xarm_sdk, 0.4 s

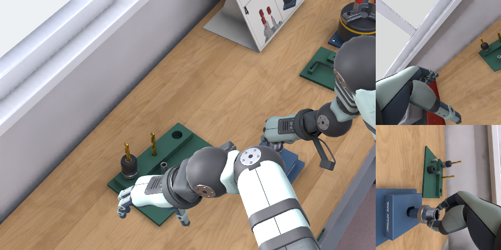R 392 -408 121, 13 -43 -89, 96 27 0, 11, tips 12 24 104, 12 58 105, 5 38 53, -8 36 47. L 509 -18 347, 0 0 -100, -100 0 0, 81, tips 13 10 103, 18 -89 104, 3 -89 105, -11 -90 102. Base. Camera 258 470 1229, 23 -59 -77, -94 -35 -1
right.set_servo_cartesian([392.2, -407.9, 121.2, 179.8, 26.8, 105.8])
right.set_gripper_position(112)
right.move_thumb(11.6, 24.5, 104.3)
right.move_index(12.3, 57.9, 104.9)
right.move_middle(5.1, 37.6, 53.0)
right.move_ring(-8.3, 36.0, 46.9)
left.set_servo_cartesian([509.1, -18.2, 346.7, 179.9, 0.1, -90.0])
left.set_gripper_position(850)
left.move_thumb(12.6, 10.3, 103.3)
left.move_index(17.8, -89.0, 104.3)
left.move_middle(3.3, -89.5, 105.3)
left.move_ring(-10.6, -90.1, 102.1)
base.move(0.0, 0.0, 0.0)

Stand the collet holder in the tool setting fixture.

right.set_servo_cartesian([392.6, -405.2, 119.3, 179.5, 26.9, 107.4])
right.set_gripper_position(0)
right.move_thumb(12.1, 38.3, 100.3)
right.move_index(14.3, 45.1, 101.7)
right.move_middle(5.2, 37.6, 52.9)
right.move_ring(-8.2, 35.8, 47.1)
left.set_servo_cartesian([508.8, -18.3, 346.9, 179.9, 0.1, -90.0])
base.move(0.1, 0.0, 0.0)
